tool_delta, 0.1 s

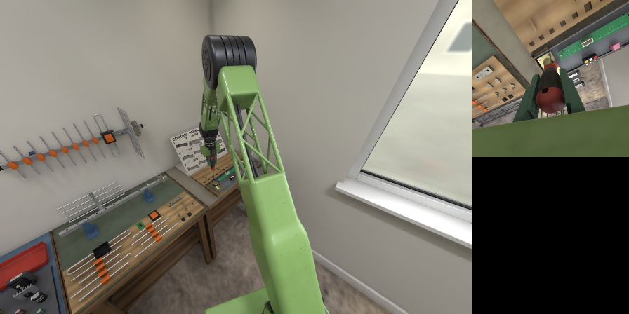R -149 598 796, 0 100 0, 82 0 57, 32. Base. Camera 760, 0 56 83, 100 0 0

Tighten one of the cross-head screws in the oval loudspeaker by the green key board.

R501501497501499500468 B500500500
